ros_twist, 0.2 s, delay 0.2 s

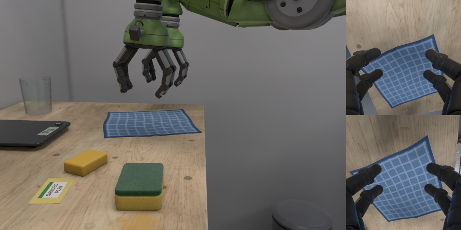R 567 -316 107, 9 -2 -100, -98 15 -10, 65, tips 18 -39 147, 18 42 147, -18 42 147, -18 -42 146. L 587 -81 121, 9 -4 -100, 98 -15 9, 64, tips 18 39 147, 18 -41 146, -18 -41 146, -18 41 146. Camera 460 593 240, 9 -96 -26, -100 -9 0

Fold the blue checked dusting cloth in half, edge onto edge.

right_twist: {linear: {x: 0.079, y: 0.021, z: -0.022}, angular: {x: 0.00, y: 0.18, z: 0.62}}
right_gripper: {position: 0.051}
right_thumb: {thumb_x: 0.000, thumb_y: 0.014, thumb_z: 0.000}
right_index: {index_x: 0.000, index_y: 0.006, index_z: 0.000}
right_middle: {middle_x: 0.000, middle_y: 0.006, middle_z: 0.000}
right_ring: {ring_x: 0.000, ring_y: -0.006, ring_z: 0.000}
left_twist: {linear: {x: -0.012, y: -0.089, z: -0.042}, angular: {x: 0.03, y: 0.17, z: 0.63}}
left_gripper: {position: 0.051}
left_thumb: {thumb_x: 0.000, thumb_y: -0.012, thumb_z: 0.000}
left_index: {index_x: 0.000, index_y: 0.017, index_z: 0.000}
left_middle: {middle_x: 0.000, middle_y: 0.017, middle_z: 0.000}
left_ring: {ring_x: 0.000, ring_y: -0.017, ring_z: 0.000}
